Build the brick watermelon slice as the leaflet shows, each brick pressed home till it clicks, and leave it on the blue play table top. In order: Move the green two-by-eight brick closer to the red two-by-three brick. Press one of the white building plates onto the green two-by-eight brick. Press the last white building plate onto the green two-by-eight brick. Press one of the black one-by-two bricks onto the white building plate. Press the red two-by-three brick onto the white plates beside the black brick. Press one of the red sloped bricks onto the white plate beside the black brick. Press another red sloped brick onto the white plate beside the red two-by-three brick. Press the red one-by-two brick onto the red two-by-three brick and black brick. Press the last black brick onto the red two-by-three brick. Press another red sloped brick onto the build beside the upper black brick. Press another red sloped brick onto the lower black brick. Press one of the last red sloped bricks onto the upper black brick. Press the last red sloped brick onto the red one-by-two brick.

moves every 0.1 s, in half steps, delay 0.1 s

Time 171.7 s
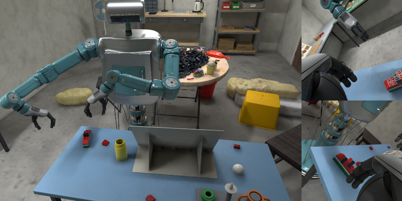C531 R350674478500600499595500530047t515516624i524578625m507578625e345621534 L425652478496600499590505542052t515486624i524420626m506419625e520620479

L584404464501464498500t500497500i500502500m500502500
L590412466502464497500t499500500i500501500m500501500
L596418468502462497500
L602428470501462498500t500501500
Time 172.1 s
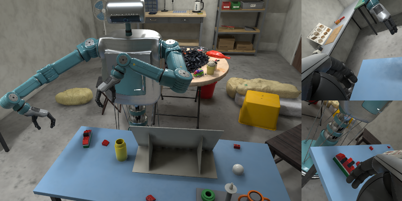C531 R350674478500600499595500530047t515516624i524578625m507578625e345621534 L444632471496600498576504564046t515484624i524422626m506422625e533609476

L609440472501460498500
L618456476501460498500
L623472479501460498500
L625486483501458498500e593484539
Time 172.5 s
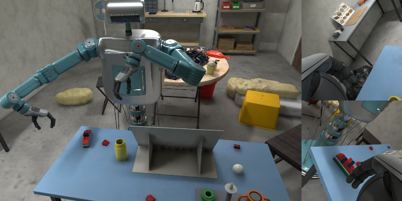C531 R350674478500600499595500530047t515516624i524578625m507578625e345621534 L467619465497600498555504584047t515485624i524422626m506422625e548602479

L626496489502458497500
L627498490502458497500
L627500487501458498500
L628498486501458498500
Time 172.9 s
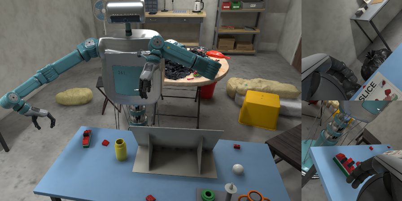C531 R350674478500600499595500530047t515516624i524578625m507578625e345621534 L494617462498600498527503596047t515485624i524422626m506422625e568600489

L627498487501458498500
L627498490501458498500
L626500492501458498500
L625508493501458498500
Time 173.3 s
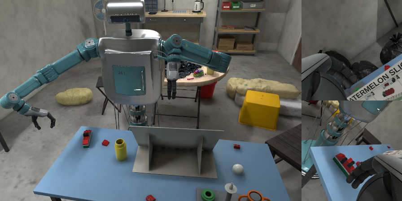C531 R350674478500600499595500530047t515516624i524578625m507578625e345621534 L522616459499600498495502600047t515485624i524422626m506422625e585598505

L624518495501458498500
L620536500500460500500
L615552503500460500500
L609568509501460498500
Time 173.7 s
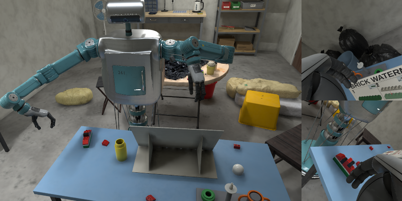C531 R350674478500600499595500530047t515516624i524578625m507578625e345621534 L552622458500600499462501592047t515485624i524422626m506422625e597594530

L602580511501462498500
L596586514500464500500e508480557
L590590515500464500500
L583594515498464499500
